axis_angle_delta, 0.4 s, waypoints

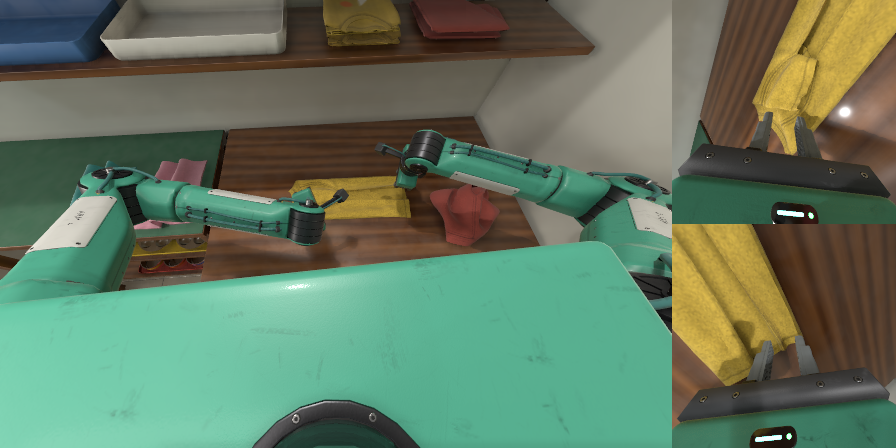R 540 -254 828, 38 -5 -92, 87 -31 37, 31. L 472 27 832, 68 -2 -73, -70 -28 -65, 31. Base. Camera 117 -8 1397, 44 -5 -89, -11 -99 0

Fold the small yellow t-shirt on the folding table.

right position: 1.2 5.6 2.0; rotation: 0.32 0.37 -0.87 18.6; gripper: 3.6
left position: -0.8 4.7 1.2; rotation: -0.67 0.11 0.73 19.3; gripper: 3.6
base: 0.0 0.0 0.0
